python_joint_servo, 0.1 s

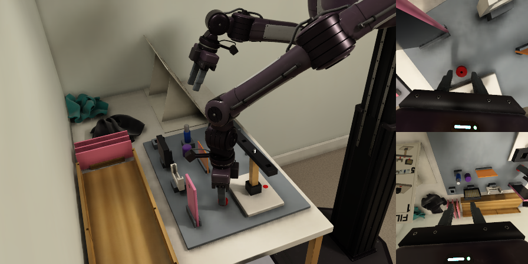R joints -11 -5 6 118 6 -82 -12, 473 -254 263, 42 0 -91, 1 100 0, 40. L joints 63 -6 -128 35 -48 9 -66, 507 47 47, 0 0 -100, -50 -87 0, 45. Torso joints 945. Base. Camera 801 734 777, -26 -79 -56, -93 35 -6
right.servo_j([-0.187, -0.085, 0.097, 2.064, 0.096, -1.430, -0.215])
right.gripper.move(0.040)
left.servo_j([1.098, -0.101, -2.240, 0.609, -0.830, 0.164, -1.157])
left.gripper.move(0.045)
torso.move(0.945)
base.move(0.000, 0.000, 0.000)

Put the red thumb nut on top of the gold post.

right.servo_j([-0.187, -0.086, 0.098, 2.064, 0.095, -1.430, -0.216])
left.servo_j([1.067, -0.116, -2.256, 0.560, -0.806, 0.174, -1.173])
